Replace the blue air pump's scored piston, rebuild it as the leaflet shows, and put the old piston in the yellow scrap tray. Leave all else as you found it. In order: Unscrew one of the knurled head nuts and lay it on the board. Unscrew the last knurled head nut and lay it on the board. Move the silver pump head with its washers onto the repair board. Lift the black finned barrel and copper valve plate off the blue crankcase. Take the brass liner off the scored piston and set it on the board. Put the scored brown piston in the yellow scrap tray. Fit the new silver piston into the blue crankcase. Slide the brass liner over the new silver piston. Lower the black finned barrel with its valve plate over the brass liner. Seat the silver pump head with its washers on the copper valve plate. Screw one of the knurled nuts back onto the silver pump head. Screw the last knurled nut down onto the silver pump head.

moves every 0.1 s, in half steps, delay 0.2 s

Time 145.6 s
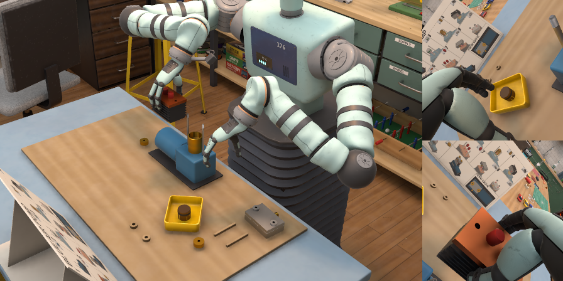C533 R474679571495600503420497440052t512506605i518570605m504571605e443647639 L511702529501600502591499542077t512505605i518415605m503416605e591688506

R552478492 L574546448499510498500e616516537
R548484491500502500500 L574546448499508498500e608512544
R538494494 L567546454497508499500e592512547
R527506498 L550548466497506499500
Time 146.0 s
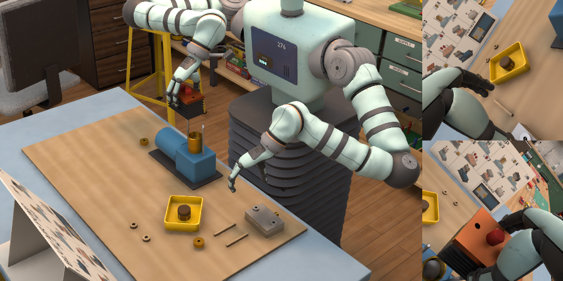C533 R486676568494600503419497441052t512506605i518570605m504571605e447638631 L527713517501600503594499535077t512505605i518415605m503416605e619692514

R515516500 L531546480499504498500
R507514502 L515536493
R501508504 L504522501
hold
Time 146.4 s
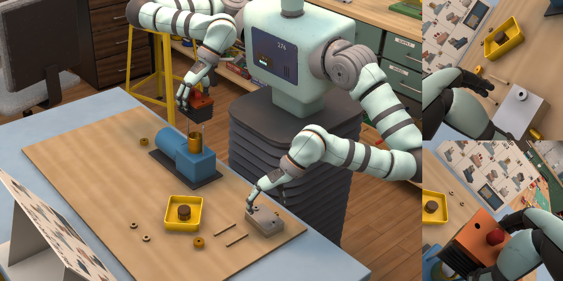C533 R490680567494600503419497441052t512506605i518570605m504571605e449638627 L535723511501600502595498532077t512505605i518415605m503416605e629695522

hold
R503494503 L501496502
hold
R501494504497500499500
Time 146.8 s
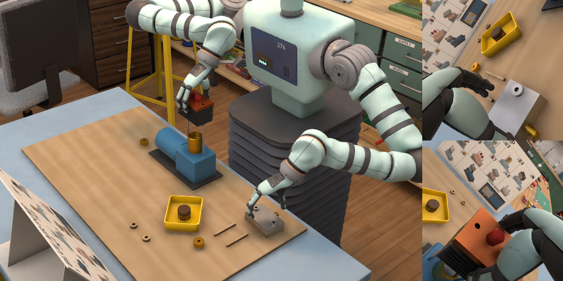C533 R490681567495600503419497441052t512506605i518570605m504571605e449639627 L535725511501600502595498532077t512505605i518415605m503416605e629696523

R499494504496498499500
R499498504496498499500e497520503
R501500504
R501502504
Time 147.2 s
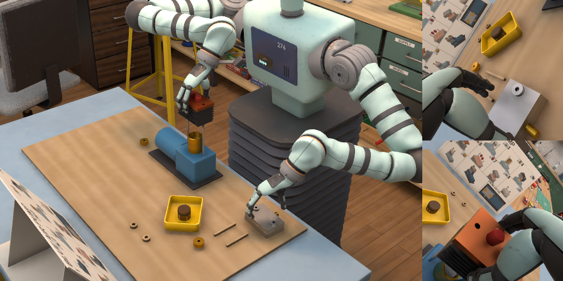C533 R490682567495600500420496441052t512506605i518570605m504571605e448641628 L535724511501600502595498532077t512505605i518415605m503416605e629696523

R499504503499500496500
R497504503498500494500
R495504504498500492500
R497502505498500494500
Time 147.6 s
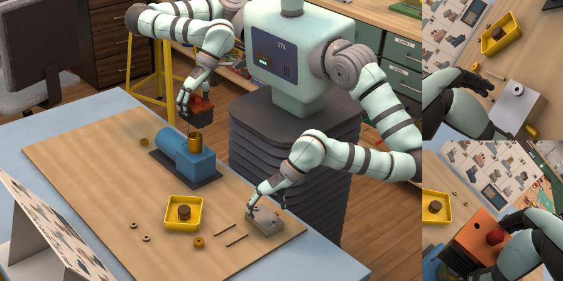C533 R489684567498600499420498440052t512506605i518570605m504571605e447644629 L535725511501600502595498532077t512505605i518415605m503416605e629696523

R499500504t504539490m500486497
R501498502
R501498502
R499498504
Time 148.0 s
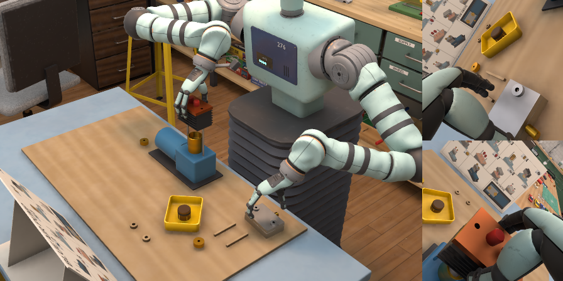C533 R489685567500600499420500440052t512506605i518570605m503571605e447647630 L535725511501600502595498532077t512505605i518415605m503416605e629696523

R499498504
R501500504
R505502503501500504500
R505502503500500508500
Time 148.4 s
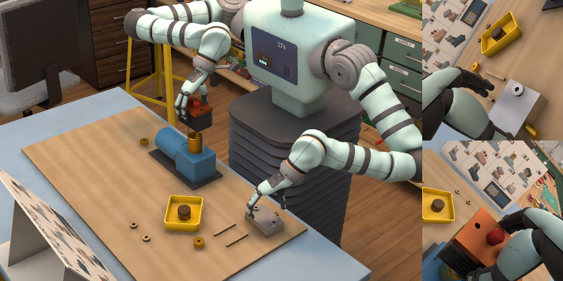C533 R489686567500600499420500441052t513506605i518570605m503571605e447648630 L535725511501600502595498532077t512505605i518415605m503416605e629696523

R505502503500500506500
R505504503501500504500
R503504503
R501504504
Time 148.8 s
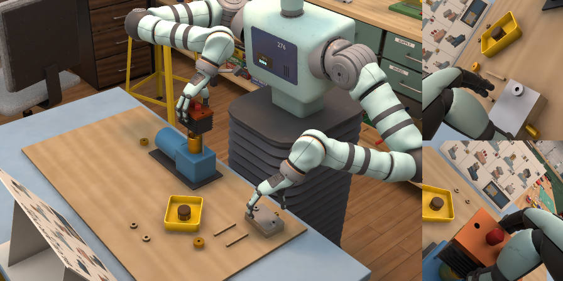C533 R490689567495600500420496441052t512506605i518570605m503571605e448647628 L535725511501600502595498532077t512505605i518415605m503416605e629696523

R501504504
R501504502e500520500
R501504502e500520500
R501504504
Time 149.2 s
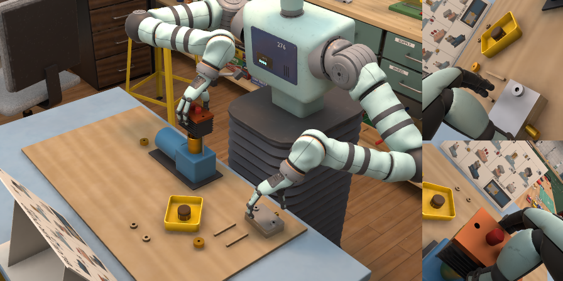C533 R490691567495600500420497441052t512506605i518570605m503571605e448650628 L535725511501600502595498532077t512505605i518415605m503416605e629696523

R503504503
R503504503
R501504502
R501506502
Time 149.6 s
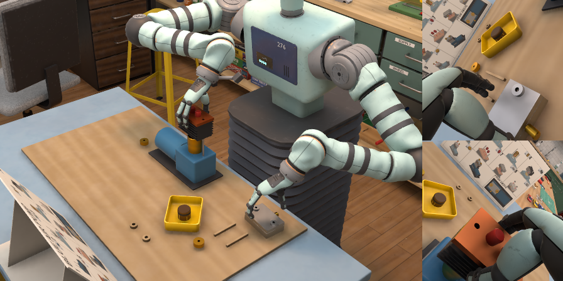C533 R490693567495600500420497441052t512506605i518570605m503571605e448652628 L535725511501600502595498532077t512505605i518415605m503416605e629696523

R503504503
R503504503
R501504502
R501504502
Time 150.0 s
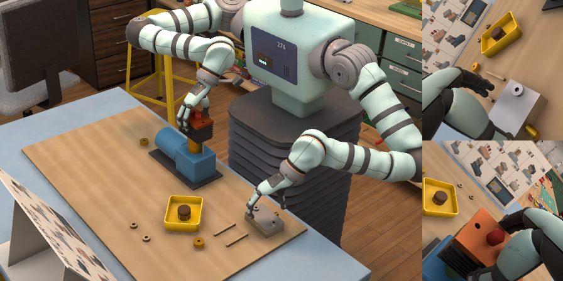C533 R490696567495600500420497441052t512506605i518570605m503571605e448654628 L535725511501600502595498532077t512505605i518415605m503416605e629696523

R501494504
R501488502
hold
hold
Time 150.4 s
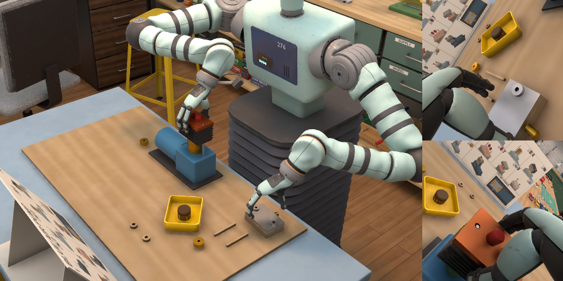C533 R490696567495600500420497441052t512506605i518570605m503571605e448654628 L535725511501600502595498532077t512505605i518415605m503416605e629696523

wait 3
R503490501
R501488502
R501490502498500501500
R501496502
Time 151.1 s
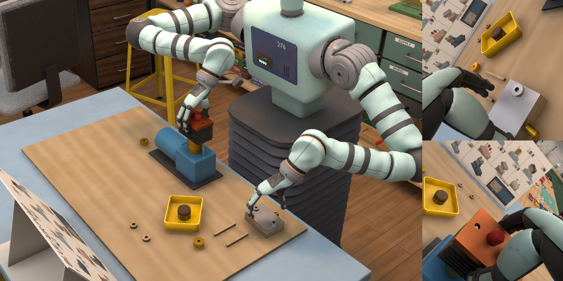C533 R490696567495600500420497441052t512506605i518570605m503571605e448653628 L535725511501600502595498532077t512505605i518415605m503416605e629696523

R501502502
R501504502
R501504502
R501502502
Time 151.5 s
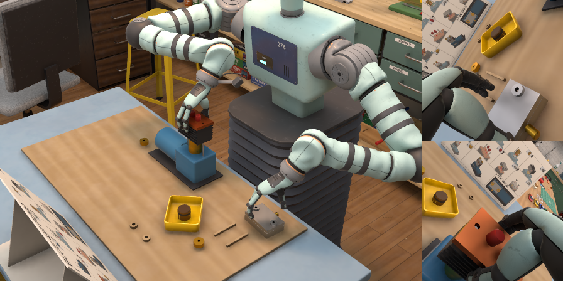C533 R490696567495600500420496441052t512506605i518570605m503571605e448655628 L535724511501600502595498532077t512505605i518415605m503416605e629696523

R501502502
R501504502
hold
hold
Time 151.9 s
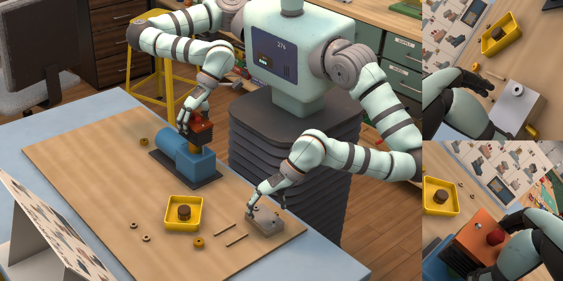C533 R490698567495600500420496441052t512506605i518570605m503571605e448656628 L535724511501600502595498532077t512505605i518415605m503416605e629696523

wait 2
R503494503
R503490503
R503488503
R503488503
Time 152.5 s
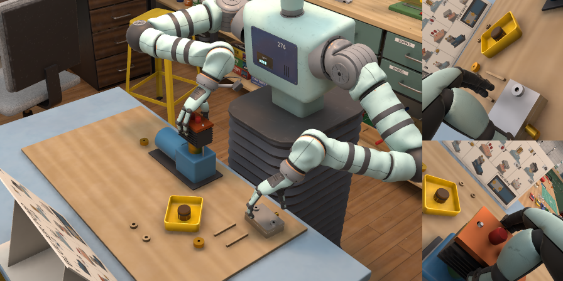C533 R490698567495600500420496441052t512506605i518570605m503571605e448656628 L535725511501600502595498532077t512505605i518415605m503416605e629696523

R503494503
R503500503
R503502503
R503502503
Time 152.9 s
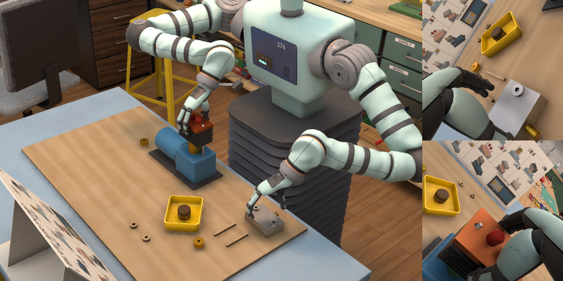C533 R490698567495600500420496441052t512506605i518570605m503571605e448656628 L535725511501600502595498532077t512505605i518415605m503416605e629696523

hold
hold
R503506501 L499510503
R503520501 L496524501t501497500i500503500m500503500
